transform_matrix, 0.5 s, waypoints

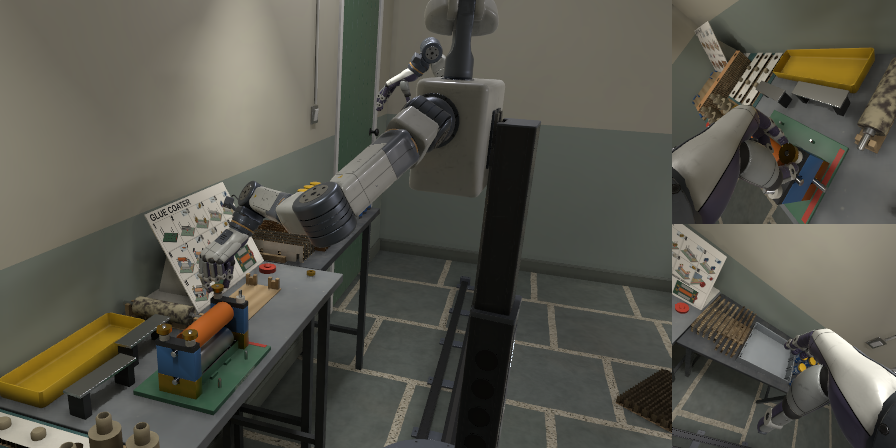R 340 -423 515, 0 0 -100, 100 0 0, 96, tips 15 -12 123, 21 106 124, 4 106 125, -13 107 122, -28 104 102. L 478 424 162, 0 0 -100, -42 -91 0, 15, tips 14 -27 124, 15 -69 125, 6 -44 70, -10 -42 62, -22 -40 57. Base. Camera -241 1412 701, 37 -88 -30, -91 -40 4
right matrix: 0.000 1.000 0.000 0.340 1.000 0.000 0.000 -0.423 0.000 0.000 -1.000 0.515; gripper: 0.096; thumb: 0.015 -0.012 0.123; index: 0.021 0.106 0.124; middle: 0.004 0.106 0.125; ring: -0.013 0.107 0.122; little: -0.028 0.104 0.102
left matrix: 0.909 -0.416 -0.003 0.478 -0.416 -0.909 -0.004 0.424 -0.001 0.005 -1.000 0.162; gripper: 0.015; thumb: 0.014 -0.027 0.124; index: 0.015 -0.069 0.125; middle: 0.006 -0.044 0.070; ring: -0.010 -0.042 0.062; little: -0.022 -0.040 0.057
base: 0.000 0.000 0.000

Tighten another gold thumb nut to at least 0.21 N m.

right matrix: 0.000 1.000 0.000 0.340 1.000 0.000 0.000 -0.422 0.000 0.000 -1.000 0.515
left matrix: 0.909 -0.416 -0.003 0.478 -0.416 -0.909 -0.004 0.425 -0.001 0.005 -1.000 0.163; gripper: 0.000; thumb: 0.012 -0.043 0.121; index: 0.019 -0.052 0.121; little: -0.021 -0.040 0.057
